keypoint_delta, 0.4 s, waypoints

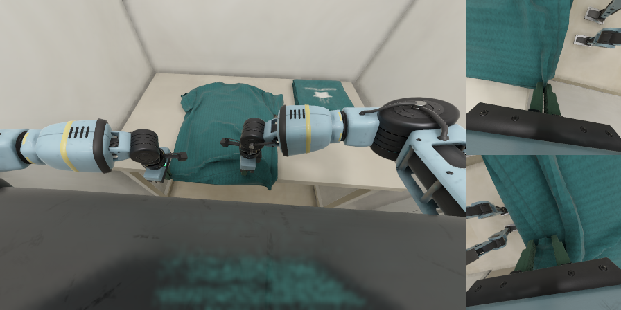R 45 549 284, -7 100 0, 7 0 100, 33. L -251 549 251, -7 100 4, -7 4 -100, 5. Base. Camera 1372, 0 85 53, 100 0 0

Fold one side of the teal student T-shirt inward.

R501500500499500507498500494 L500500500500500495500500504
